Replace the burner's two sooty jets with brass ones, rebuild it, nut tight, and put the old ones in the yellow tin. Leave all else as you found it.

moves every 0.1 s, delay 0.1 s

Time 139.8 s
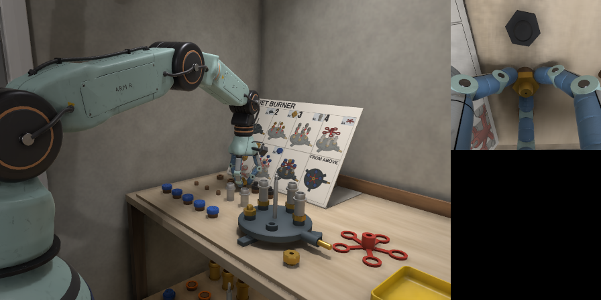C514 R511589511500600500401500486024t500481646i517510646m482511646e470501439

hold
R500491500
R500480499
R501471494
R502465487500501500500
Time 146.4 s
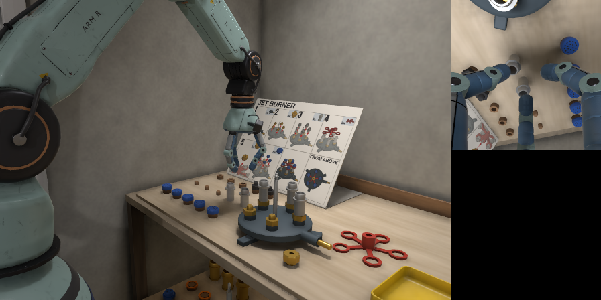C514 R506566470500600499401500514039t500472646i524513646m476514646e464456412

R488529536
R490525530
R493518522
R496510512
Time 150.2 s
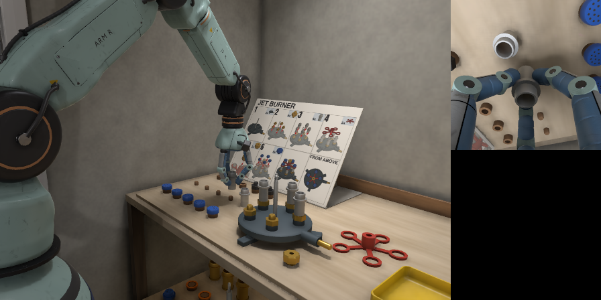C514 R503574475500600501402500518017t500484646i514508646m486508646e464460416

R509472455499506500500
R510475453499506500500
R511479451499506501500
R511484450499506501500
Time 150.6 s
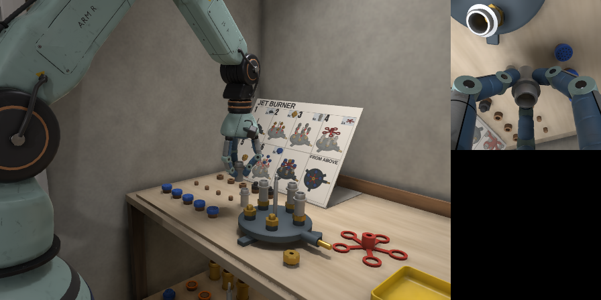C514 R507563455500600501404500527017t500484646i514508646m486508646e462449402

R511493448499506500500
R509504452499506500500
R507517466499505500500
R504524482499504500500
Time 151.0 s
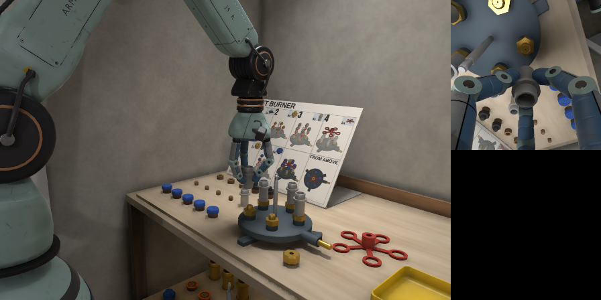C514 R511564435500600501406500535017t500484646i514508646m486508646e461445394

R501517493
R500506498
hold
hold
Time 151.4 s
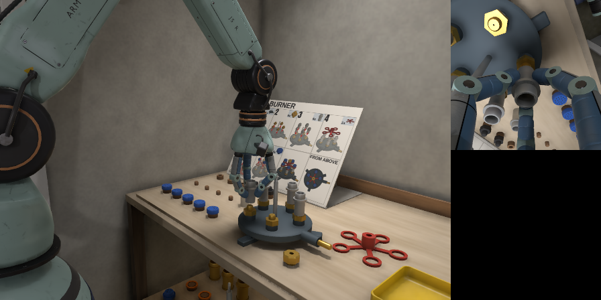C514 R512569433500600500407500537017t500484646i514508646m486508646e463446395

hold
R500501501
R500503501
R500505501
R500505500
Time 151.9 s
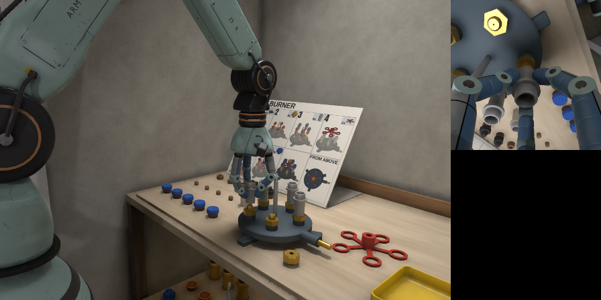C514 R512570434500600500407500537017t500484646i514508646m486508646e464447395

R499505500
R499504500
R500504500
R501505500
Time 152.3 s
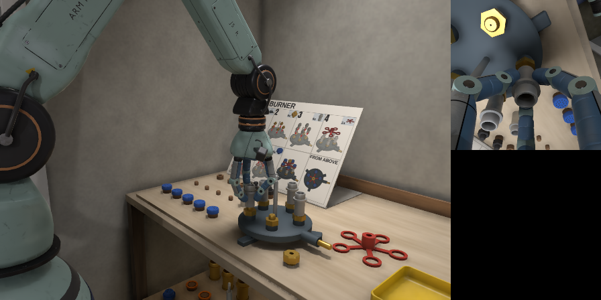C514 R512572434500600500407500537017t500484646i514508646m486508646e465447396

R500505500
R500504500
hold
hold
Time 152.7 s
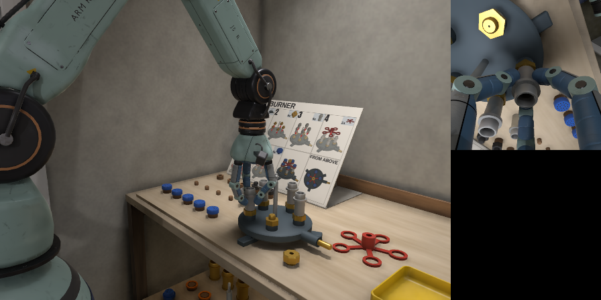C514 R512574434500600500407500537017t500484646i514508646m486508646e466448396

Rt500508497i490493495m510494495
R500500500t500503499i497498499m503498499
R500499500t500499500i501501500m499501500
R500497500t500497500i503502500m497502500
R500492500t500495500i504502500m496502500
R500487500t500490500i509505500m491505500
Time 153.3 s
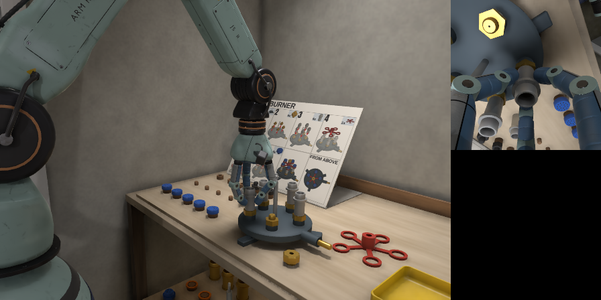C514 R512573434500600500407500537022t500481647i517510646m484510646e465447396

R500484500i507504500m493504500
R500482501
R500478509
R500475520
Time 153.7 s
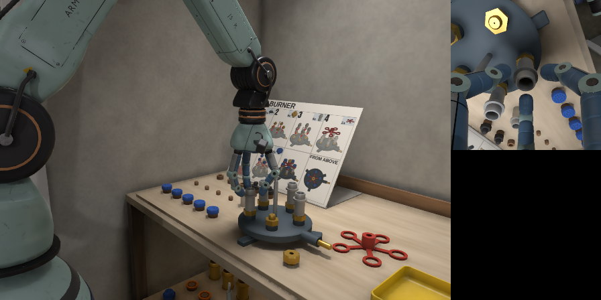C514 R512565434500600500407500537039t500472647i524514647m477514646e461444393

R499485534
R499500545
R499513549
R499521546
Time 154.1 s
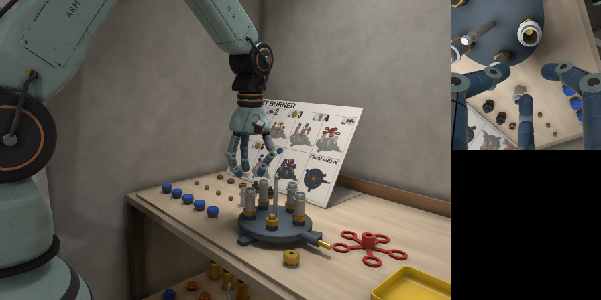C514 R511561451500600499407500537040t500472647i524514647m476514647e463449402

R499527543
R499530540
R499529532
R500523522
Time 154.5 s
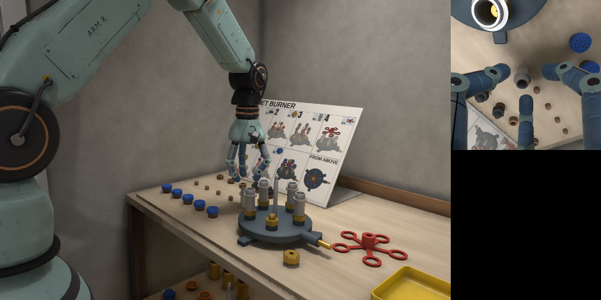C514 R510573469499600499407500537040t500472647i524514647m476514647e468461414

R500513512
hold
R500500500
hold
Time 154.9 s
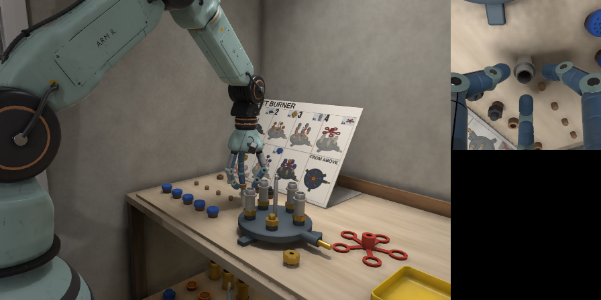C514 R510577473500600500407500537040t500472647i524514647m476514647e469464417

R500501500
R500507500
R500513499
R501516500
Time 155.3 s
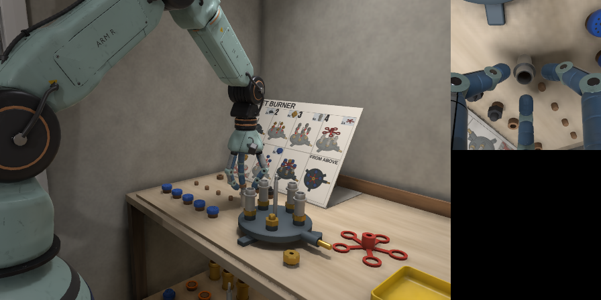C514 R510579473500600500407500537040t500472647i524514647m476514647e469465418

R501517500t500501500i499500500m501499500
R500516500t500505498i495497498m505497498
R500514500t500501500i499500500m500499500
R500508500t500504499i495497499m505497499
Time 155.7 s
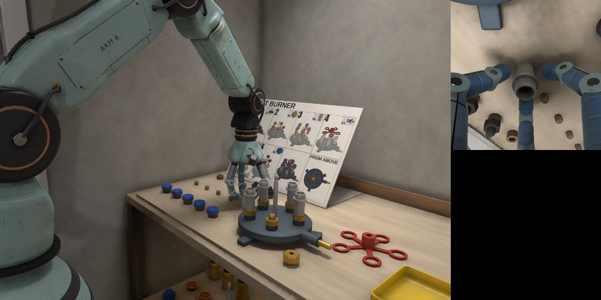C514 R510586473500600500407500537034t500475646i522513646m479513646e471469420

Rt500499501i501500501m499500501
Rm499501501
Rt500503501i497498501m503499501
Rt500505500m504498500
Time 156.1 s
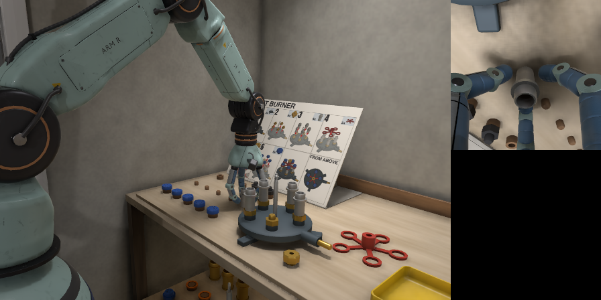C514 R510588473500600500407500537033t500475647i521512647m479512647e471469420

Rt500505500i496498500m505497500
Rt500505500i495497500m505497500
Rt500505500i495497500m504497500
Rt500505500i495497500m505497500
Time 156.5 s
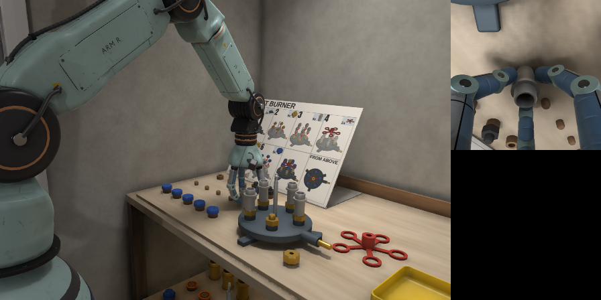C514 R510588473500600500407500537020t500482647i516509647m484509647e471469420

Rt500500499i495497500m501500500
Rt500504498i495497497m505497497
Rt500508496i491495494m510494494
Rt500511496i488494493m513492493
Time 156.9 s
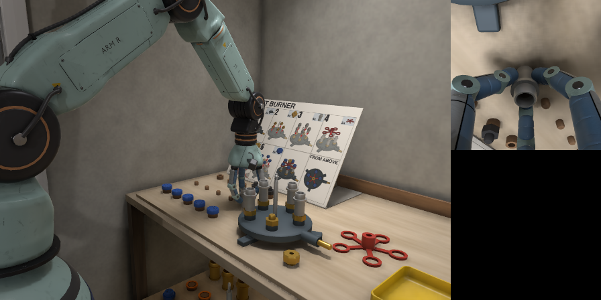C514 R510588473500600500407500537018t500482647i514507647m485509647e471469420

Rt500509496i491495495m510493494
R500498500m510493495
R500491500
R500482498t500508497
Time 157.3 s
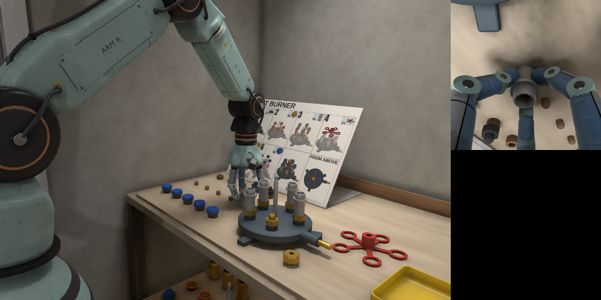C514 R511586473500600500407500537017t500483646i513507646m485509647e471468419

R502473491
R504467483
R506462474
R507461466
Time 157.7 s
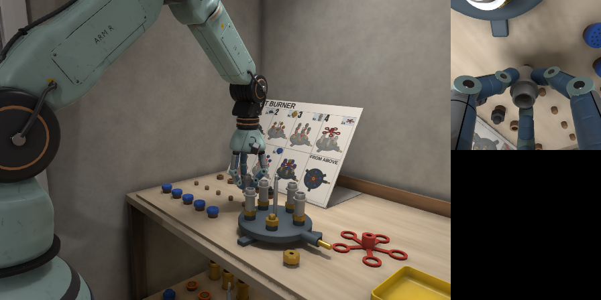C514 R512572466500600500407500537017t500483647i513507646m485509647e468459412

R508463462t500509496i490495495m511492494
R509465459t500510495i489494494m512491493
R510470457t500511494i487493493m514490492
R510476455t500511495
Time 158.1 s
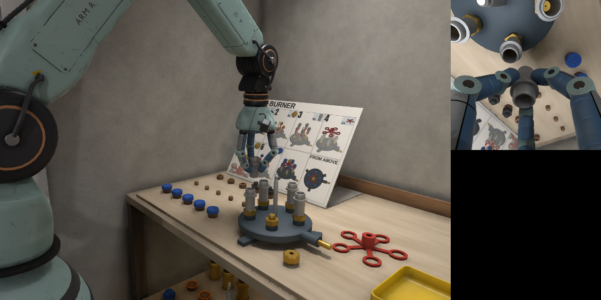C514 R516557448500600501407500537016t500483646i513508646m485509647e463447398

R511486451
R511498450
R510516455
R508531464
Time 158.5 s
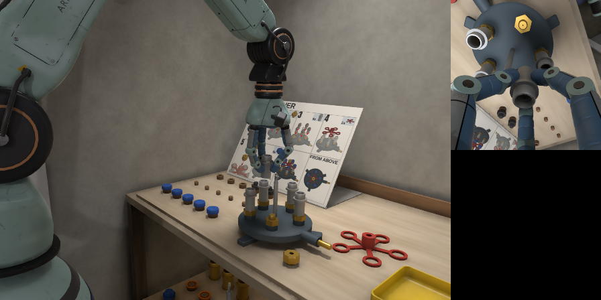C514 R521556427500600501407500537016t500483646i513507646m485509647e462443389

R505535476
R503531486
R501517494
R500505498
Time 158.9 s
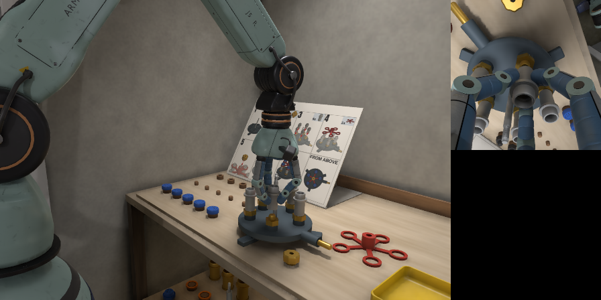C514 R523569420500600500407500537016t500483646i513507646m485509647e468447390

Ri488494494m514489492
hold
hold
R500501501502500498500
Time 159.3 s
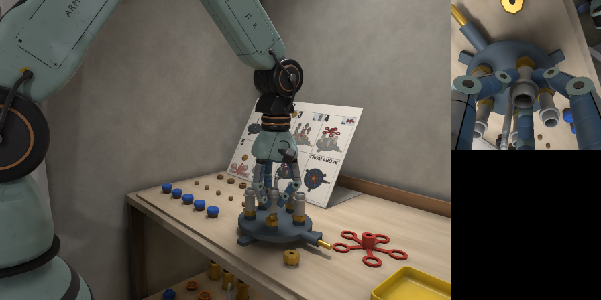C514 R523569420500600500407500537016t500483646i513507646m485508647e468447390

R499503501503500496500
R499504500502500497500
R500505500
R500505500
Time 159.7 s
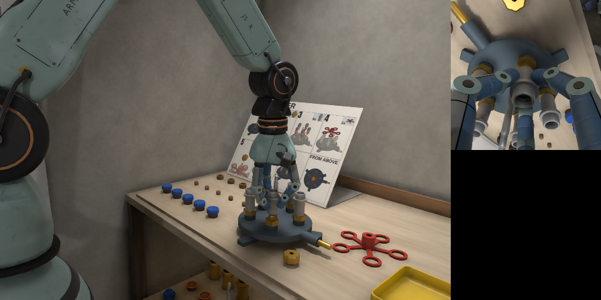C514 R523571421504600503407503537016t500483646i513507646m485508647e467446390

R500505500
R499505500
R500505500
R500505500
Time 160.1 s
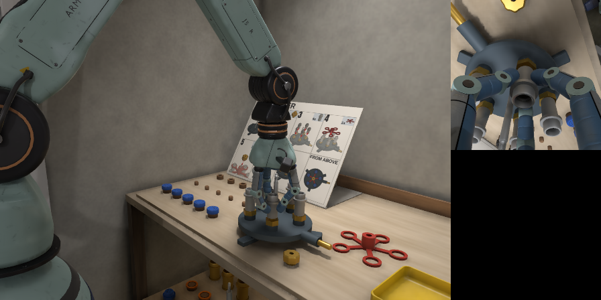C514 R522573421504600503407502537016t500483646i513507646m485508647e468447390

R500504500i489493494m514489492
R500502500
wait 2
Rt500506497i495497497m507495496
Rt500499500i499500500m501500500
R500500500t500498500i502501500m498501500
R500498500t500496500i503502500m496502500
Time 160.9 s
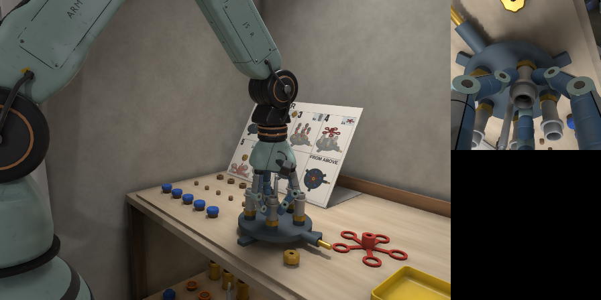C514 R523574421504600503407503537019t500481647i514508646m484509647e469447391

R500493500t500490500i510506500m491505500
R500487500i510506500
R500484500t500495500
R501481500m498501500
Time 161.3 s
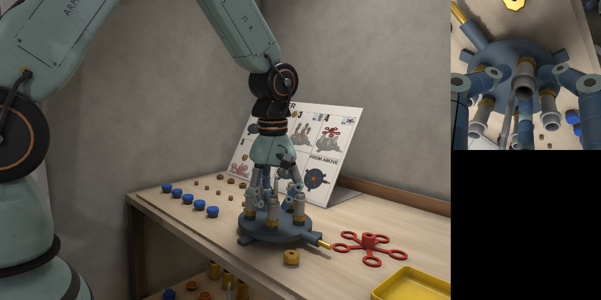C514 R522569421504600503407503537039t500472647i523513646m476514647e466445389

R507474499
R515470498500500501500i500500501
R531480497
R546496496499500501500t500501500i499500500m502499499
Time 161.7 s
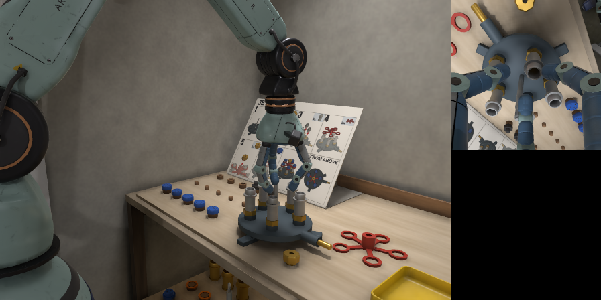C514 R530558420503600503407502537040t500472647i525514647m476514647e466444387

R552510495i499499500m501500500
R550520495499500501500
R547526495
R546529495499500500500
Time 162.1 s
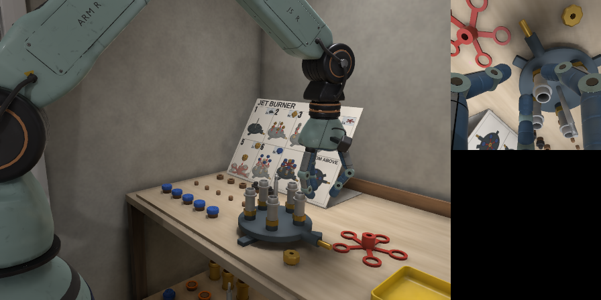C514 R551565418501600501407500537038t500473647i524513647m476514647e482457390

R545531495499500500500
R543533495
R536530496500500500500
R527523497
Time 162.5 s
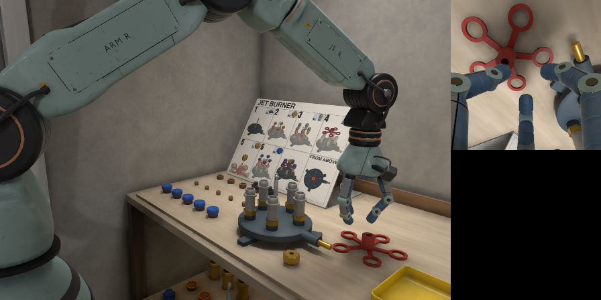C514 R569578416499600500407499537038t500473647i524513647m477514647e497475391

R515514499
hold
R500500500
hold
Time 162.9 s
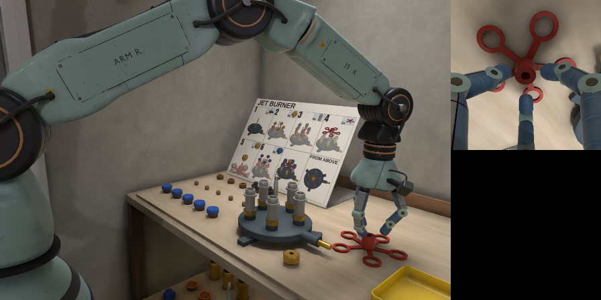C514 R573582415500600500407500537038t500473647i524513647m477514647e500480391

R500501500
R500507500
R500512500t500501499i498499499m502499499
R500514500t500505498i493496497m507496497
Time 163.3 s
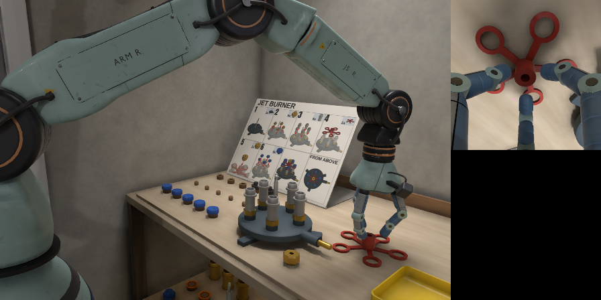C514 R573584415500600500407500537038t500473646i523513647m477514647e501481391

R500513500t500501500i499500500m501499500
R499508500t500505499i494497498m506496498
Rt500510497i488493495m512493495
R500500500t500501500i498499500m502499500
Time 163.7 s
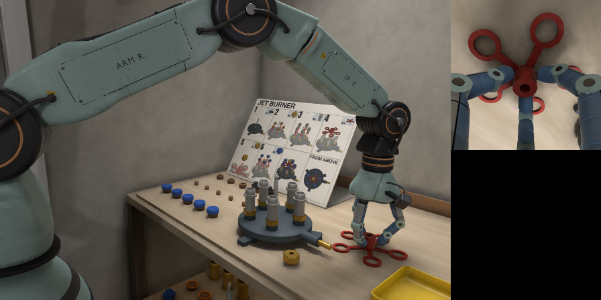C514 R573588415500600500407500537023t500479645i516509644m484509644e501483391

Rt500496502i504502502m497502502
Rt500502499i497498499m503498499
Rt500510496i488493494m512493494
Rt500514494i483490491m517490491
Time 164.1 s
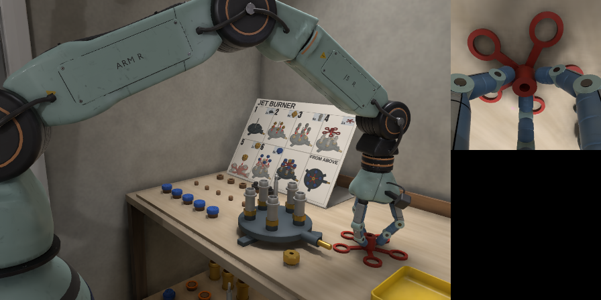C514 R573588415500600500407500537022t500480645i516509645m484509645e501483391

hold
hold
Rm514492492
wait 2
R500494500
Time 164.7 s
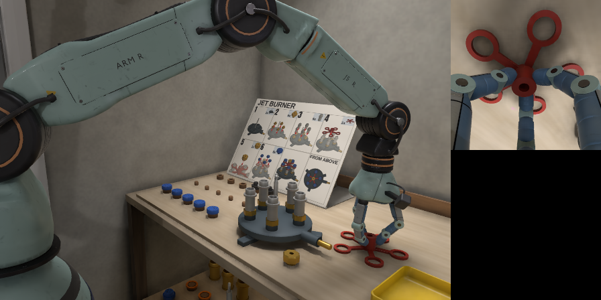C514 R573588415500600500407500537020t500480645i515508644m485509645e501483391

R500487500
R497477501
R492468503
R486460507
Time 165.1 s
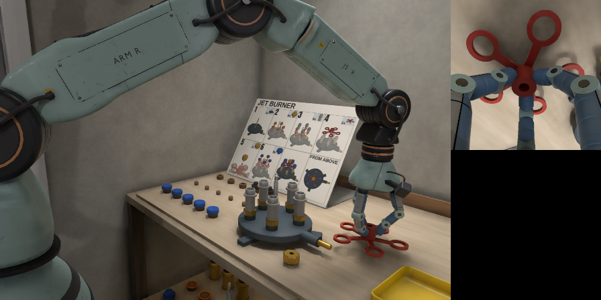C514 R572578416500600500407500537020t500480645i515508644m485509645e498477391

R480457509i486492493m513491493
R474457511
R469461513
R465466514
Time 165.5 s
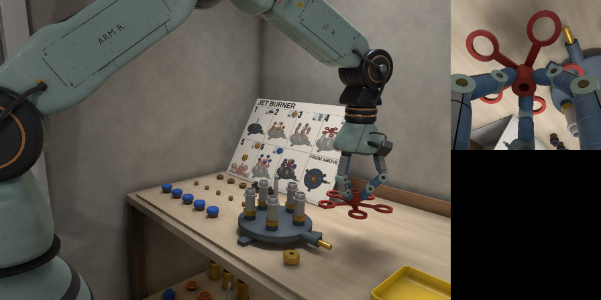C514 R561561420501600500407501537020t500480645i515508645m485509645e487462391

R462470516
R460476517
R458481518
R455488519
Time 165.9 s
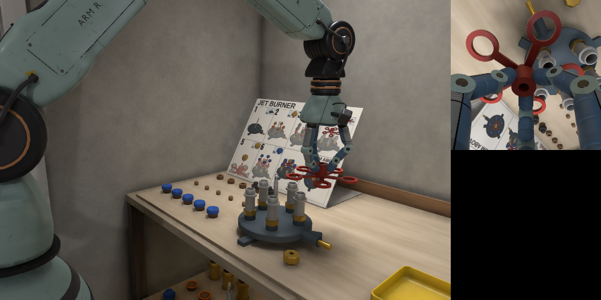C514 R543550428501600500407501537020t500480645i515508645m485509645e473450391

R456495518
R463504515
R473509511
R486507506
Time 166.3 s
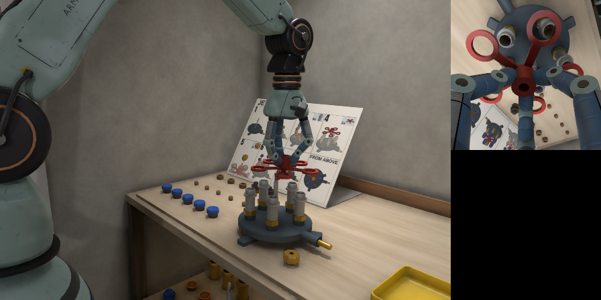C514 R527551434500600500407500537020t500480645i514508645m485509645e464445391

R496502502
Rt500512495i487492492m513490492
hold
R500500500
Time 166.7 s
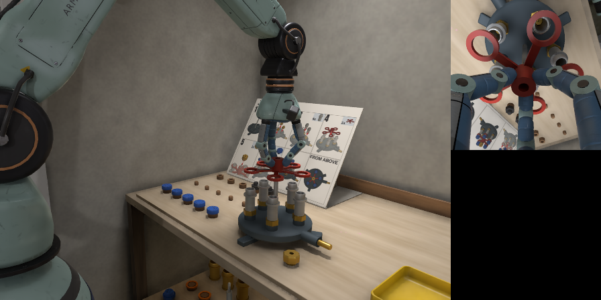C514 R526551435500600500407500537020t500480645i514508644m485508645e464445392

R499500500500502500500
R499501500500504500500
R499503500500503500500
R500504500
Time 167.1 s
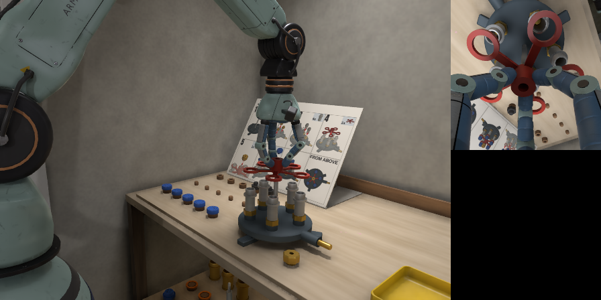C514 R526552435500600500408500540020t500480645i514508644m485508645e464445392

R500504500
R500505500
R500505500
R500504500
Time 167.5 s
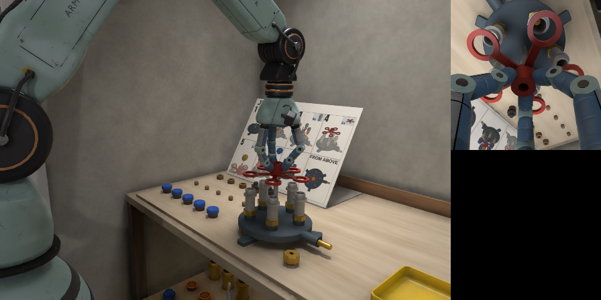C514 R526554435500600500408500540020t500480645i514508644m485508645e465446392

R500504500
R500505500i488492493
R500505500
R500504500
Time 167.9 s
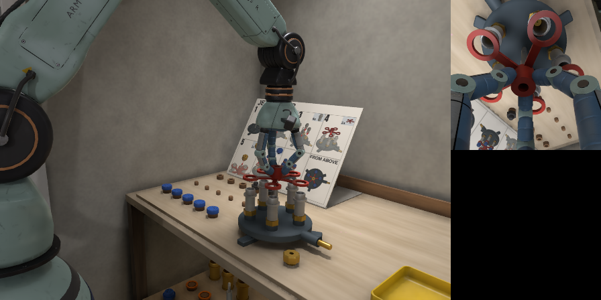C514 R526556435500600500408500540020t500480645i514508644m485508645e466447393

R500504500
R500505500
R500505500
R500504500
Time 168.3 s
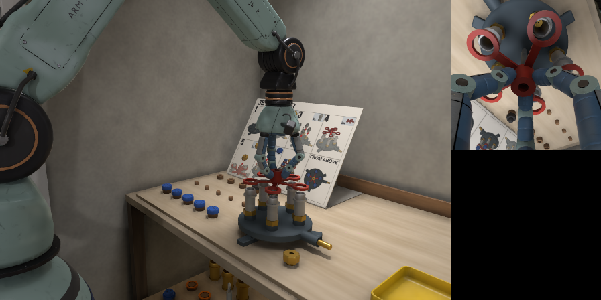C514 R526559435500600500408500540020t500480645i514508644m485508645e467447394

R500504500
R500504500
hold
hold
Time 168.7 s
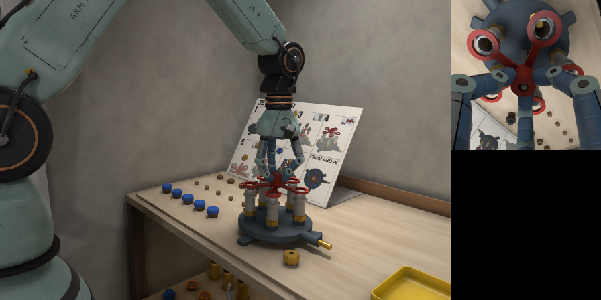C514 R526560435500600500408500540020t500480645i514508644m485508645e467448394

R499500500
hold
R500500500t500513494i489491493
R500501500
R500503500
R500504500
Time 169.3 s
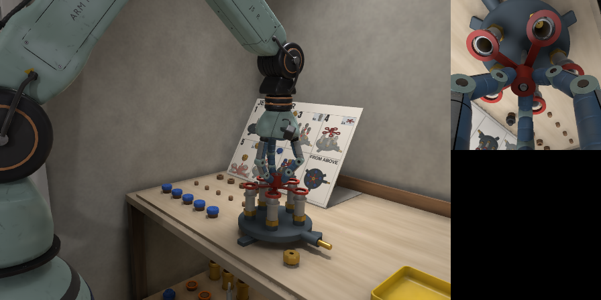C514 R526561435500600500408500540020t500480645i515508644m485508645e468448394

R500505500
R500505500
R500505500
R500505500
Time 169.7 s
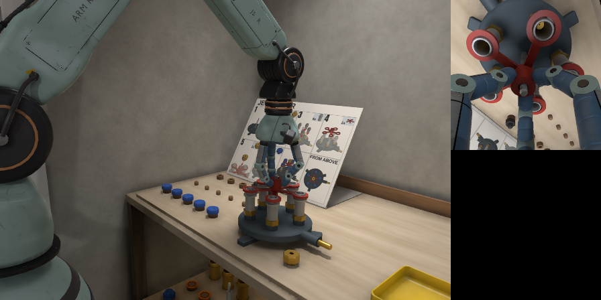C514 R526563435500600500408500540020t500480645i515508644m485508645e469449395

R500505500
hold
Rt500513494i489492494m512490493
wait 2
Rt500507497i494495497m507495496
